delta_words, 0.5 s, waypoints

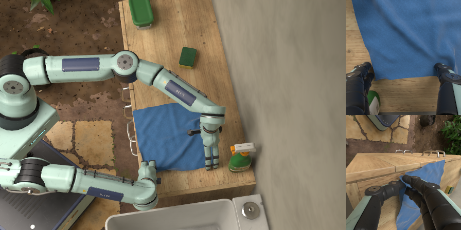R -71 1659 573, 3 81 58, -8 -58 81, 0, tips 0 -8 177, 15 6 179, -15 6 178. L 155 1668 687, 0 100 -1, -18 1 98, 152, tips 0 91 177, 15 -92 178, -15 -90 178. Camera 2509, 1 90 44, 100 -1 0

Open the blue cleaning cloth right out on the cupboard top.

R right 0 tipaway 0t500530482i500475487m500476486 L down 3 tipnear 1 close 10t500496501i500502500m500501500
